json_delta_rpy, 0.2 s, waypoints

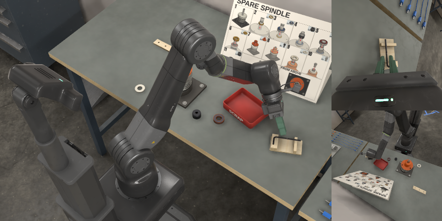R 490 -322 50, -24 -55 -80, -78 -38 49, 12. Base. Camera -405 -671 1349, 43 45 -78, 64 -77 -9

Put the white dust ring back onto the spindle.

{"arm": {"position": {"x": -10.8, "y": 26.8, "z": 10.3}, "rotation": {"roll": 1.1, "pitch": -0.4, "yaw": -3.5}, "grip": 0.47}, "base": {"forward": -0.1, "left": 0.0, "turn_left": 0.0}}
